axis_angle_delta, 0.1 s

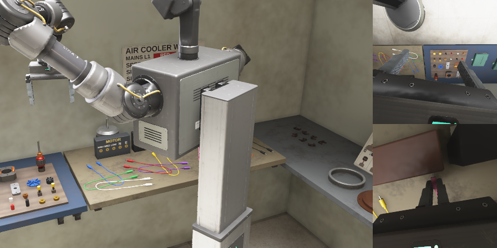R 434 -570 53, 18 -9 -98, -44 -90 0, 11. L 359 302 506, 0 0 -100, 64 77 0, 110. Base. Camera -737 1063 969, 55 -74 -39, -80 -60 2

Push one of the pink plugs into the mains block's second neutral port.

right position: 0.8 -0.5 -0.1; rotation: -0.72 -0.63 -0.28 0.1; gripper: 0.7
left position: 0.0 0.0 0.0
base: 0.0 0.0 0.0
